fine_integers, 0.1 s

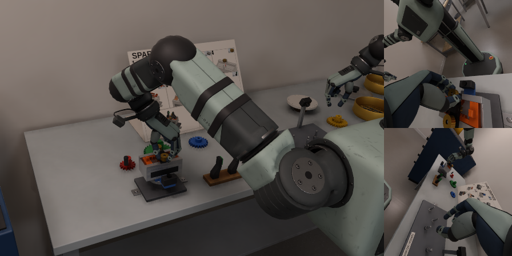R 431 -282 1018, 0 -1 -100, 42 91 -1, 10, tips 12 23 104, 12 56 105, 5 37 62, -8 34 55. L 473 259 939, 0 -1 -100, 68 73 -1, 12, tips 20 -25 104, 21 -50 105, 5 -48 105, -9 -36 47. Base. Camera -292 611 1520, 75 -42 -51, -46 -89 6
43133,-28151,101764,-6827,-30643,110,1017,1239,2330,10423,1244,5555,10522,508,3658,6183,-847,3356,5547,47265,25927,93923,11413,29189,-135,1168,1987,-2479,10410,2111,-5048,10539,514,-4765,10450,-873,-3604,4733,0,0,0

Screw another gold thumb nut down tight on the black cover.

43023,-28089,101828,-6826,-30647,103,1020,1245,2313,10425,1217,5527,10515,498,3671,6208,-846,3355,5557,47107,25998,94002,11483,29170,-123,34,897,-5001,9308,1757,-3555,9931,495,-3786,9919,-871,-3598,4731,-9,8,4
